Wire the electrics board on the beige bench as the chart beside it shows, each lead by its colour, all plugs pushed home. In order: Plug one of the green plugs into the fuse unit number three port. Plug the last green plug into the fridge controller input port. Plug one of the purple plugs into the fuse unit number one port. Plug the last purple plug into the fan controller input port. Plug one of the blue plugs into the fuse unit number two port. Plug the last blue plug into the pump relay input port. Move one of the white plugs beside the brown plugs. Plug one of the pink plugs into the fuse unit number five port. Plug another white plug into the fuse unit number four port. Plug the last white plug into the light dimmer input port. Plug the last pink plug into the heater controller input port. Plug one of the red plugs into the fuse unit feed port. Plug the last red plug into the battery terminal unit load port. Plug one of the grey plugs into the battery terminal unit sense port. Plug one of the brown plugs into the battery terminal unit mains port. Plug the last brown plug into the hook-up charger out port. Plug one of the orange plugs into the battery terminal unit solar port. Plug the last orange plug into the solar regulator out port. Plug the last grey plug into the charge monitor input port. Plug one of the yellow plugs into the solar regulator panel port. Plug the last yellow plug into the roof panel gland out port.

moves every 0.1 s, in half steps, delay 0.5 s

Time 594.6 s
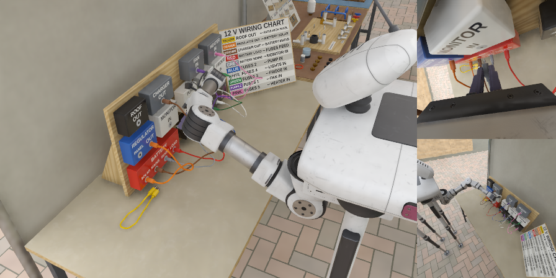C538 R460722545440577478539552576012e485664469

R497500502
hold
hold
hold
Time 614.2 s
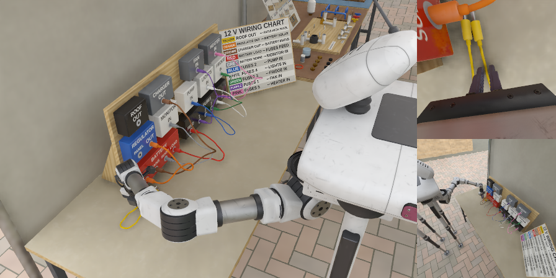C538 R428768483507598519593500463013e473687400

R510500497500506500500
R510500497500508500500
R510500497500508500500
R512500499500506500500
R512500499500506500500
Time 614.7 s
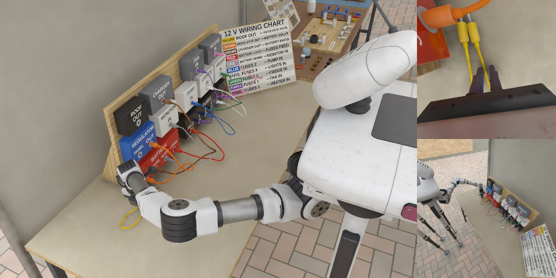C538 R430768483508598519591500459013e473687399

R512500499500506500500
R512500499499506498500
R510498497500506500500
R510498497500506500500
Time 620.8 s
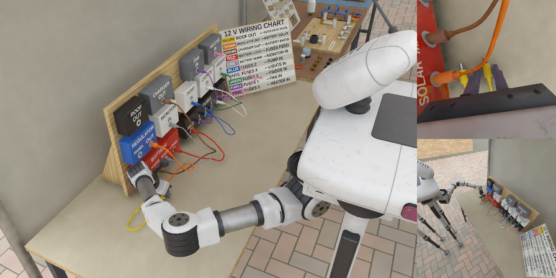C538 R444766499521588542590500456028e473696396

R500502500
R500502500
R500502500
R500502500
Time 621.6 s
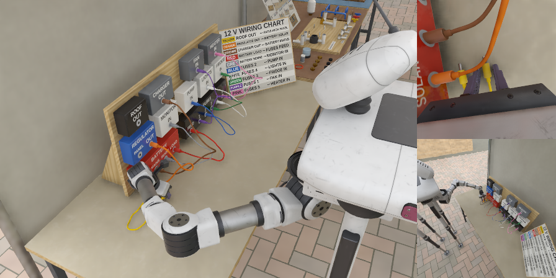C538 R444767499521588542590500456028e473696396

R498504501
hold
R500500500
hold
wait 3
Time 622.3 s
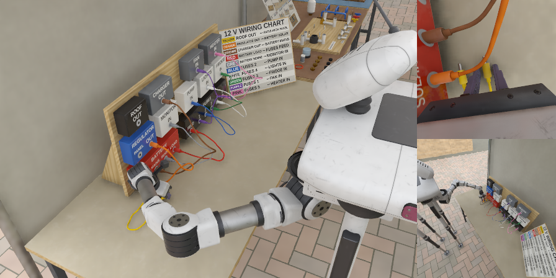C538 R444768499521588543590500456028e473696396

hold
R500500500500500500472
hold
hold
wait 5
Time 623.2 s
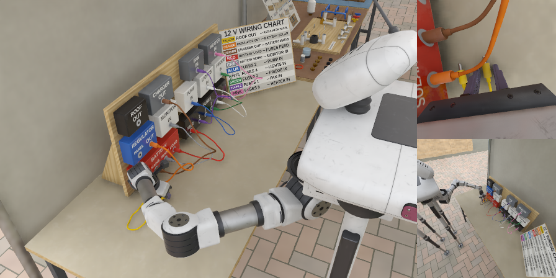C538 R444768499521588542590500456028e473696396

R496496488500502500500
R491490472500504500500
R485484454501508502500
R487480442498514501500
R494478439498522501500
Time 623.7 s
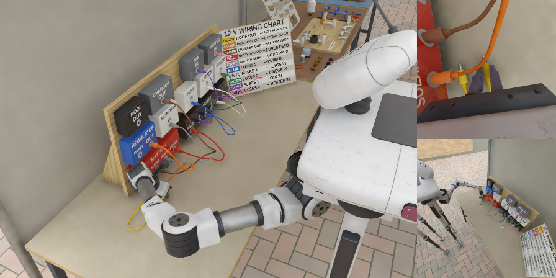C538 R444768499521588542590500456016e473696396

R502478439498532501500
R506478438498536501500
R507478440498536501500
R508478441496536501500
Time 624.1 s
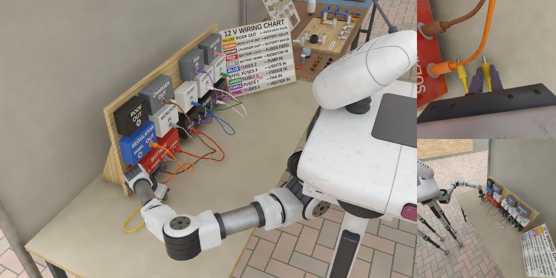C538 R442765492522588542588501452016e476695391

R508478444496536501500
R506478445498538501500
R506478445498536501500
R507478450498536501500
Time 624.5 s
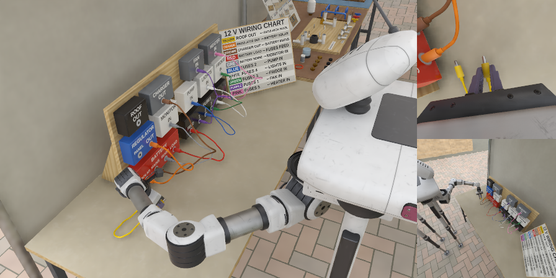C538 R442761480529589536576501435016e477694387

R508476457498536501500
R507476462500536503500
R506474465498536504500
R506474465497536502500
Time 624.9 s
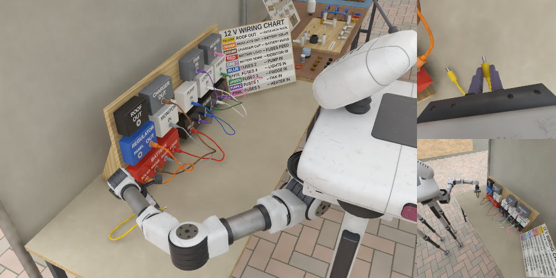C538 R444756468537590525556501417016e479691384

R506474465498536501500
R506478465501536502500
R506478465500536503500
R506476465500538503500
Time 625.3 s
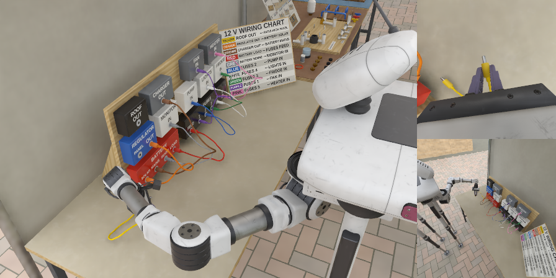C538 R445751458540590514531501405016e481688382

R505474466500538503500e508472494
R504476465500536503500e512460496
R505474464500536503500
R506474465501536502500
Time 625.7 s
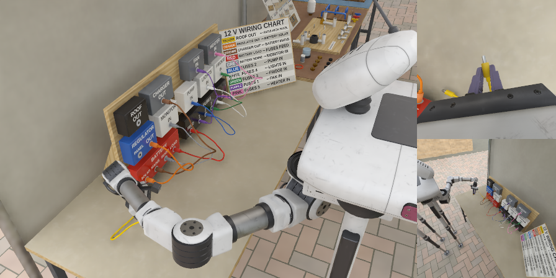C538 R446746450541591503505501400016e482685381

R506474465501536502500
R508476467498536501500
R506476471497536500500
R500472477498534497500e510464503
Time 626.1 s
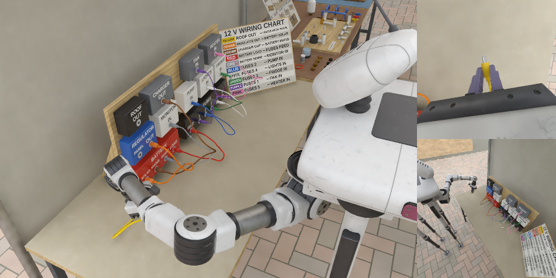C538 R448740443538592491477500403016e484678379

R497468482498534497500e508450514
R496464488498536497500
R499466488496536495500
R498468487495536496500
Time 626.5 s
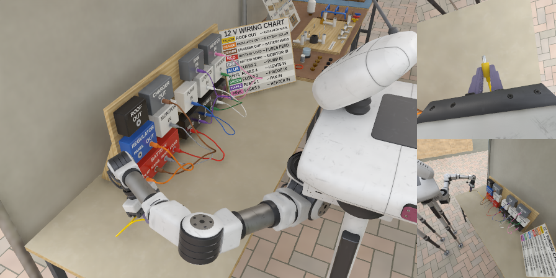C538 R449735435533593482451500413016e487674376

R496468485495536496500
R496466485495536496500
R496466485495536496500
R498466487496536498500
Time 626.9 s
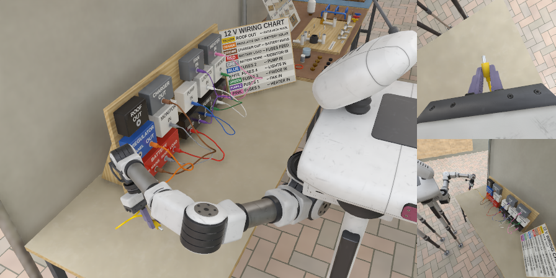C538 R449728431528592472430500429016e489667378

R496466488494536499500
R495468486494534499500
R495468486494534499500
R496468485494536499500
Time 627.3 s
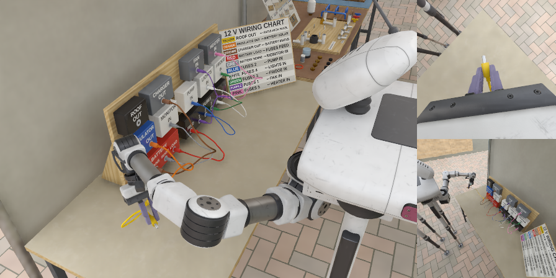C538 R448721428522590462413500450016e490663379

R499468486494536499500
R499468488494536499500
R496468491493536500500
R492468496493536500500e510496490
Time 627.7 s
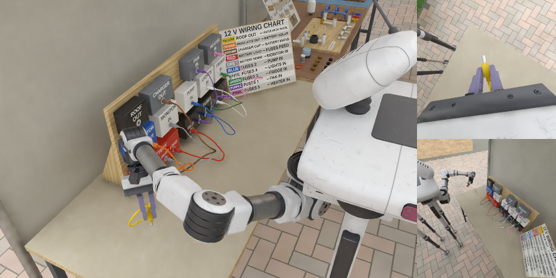C538 R447714425512588454403500475016e492659378

R490468500493534500500
R487470502493534500500
R486470505492536503500e504502492
R486468508492536503500
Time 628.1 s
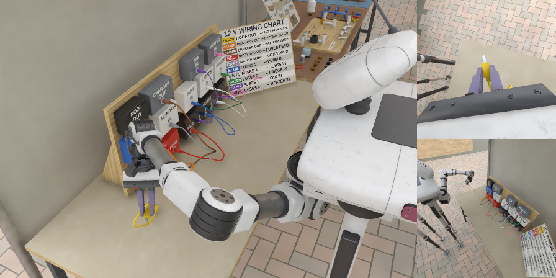C538 R447707422499586449400500502015e496655376

R486470508492534503500e502512489
R486470505494534505500
R486470505494536505500
R488470504494536505500e510510483
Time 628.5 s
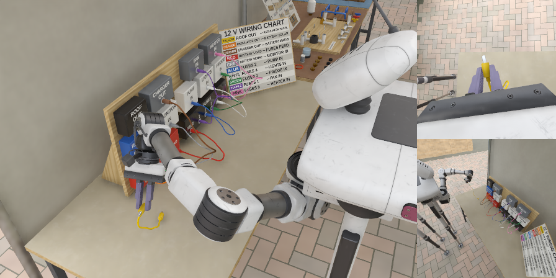C538 R444700422484583446404500528015e498653375

R489472506494536505500
R488472507495534506500
R488470507495534506500
R488470507495536506500
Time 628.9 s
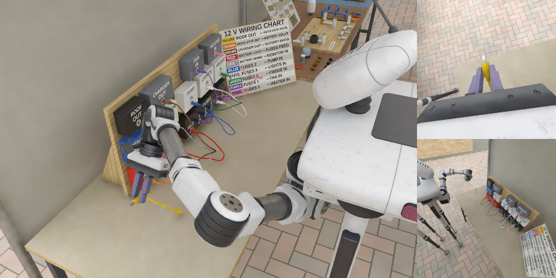C538 R441694424468580449415500553016e499655373

R486472508495536506500
R488472507498536507500
R489470506498534507500e516522475
R491474504496528505500
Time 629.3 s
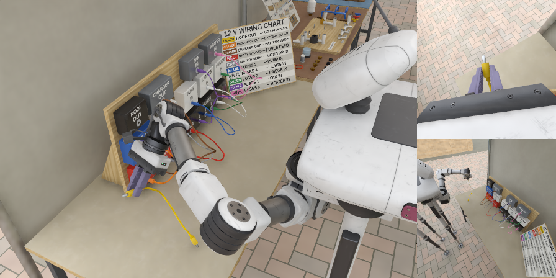C538 R439687425452576456432500573016e502656369

R491482504498520504500
R495490504500510503500
hold
hold
